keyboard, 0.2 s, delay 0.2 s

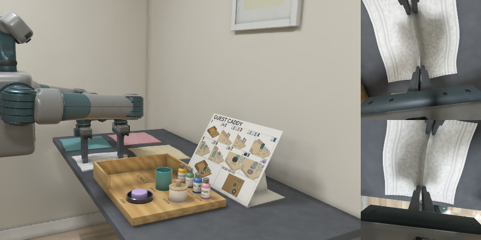R -443 508 1610, 1 100 0, 47 0 -88, 8. L -287 508 1691, 0 100 0, -46 -1 89, 4. Base. Camera 1324, 1 18 98, 100 -3 0

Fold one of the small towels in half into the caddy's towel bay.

R> r14 w1 L> r13 x4
